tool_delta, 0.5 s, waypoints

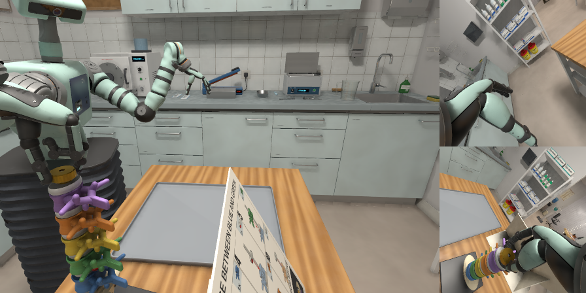R -205 146 288, 0 100 0, 97 0 26, 8, tips 1 25 105, 24 54 105, 5 38 59. L -101 196 1156, 0 100 0, -98 0 -19, 81, tips 13 10 103, 18 -89 104, 3 -90 105. Base. Camera 1305, 0 37 93, 100 1 0

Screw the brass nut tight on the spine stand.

R500500500500500500492t514501499i489500499m500500500 L500500500 B500500500
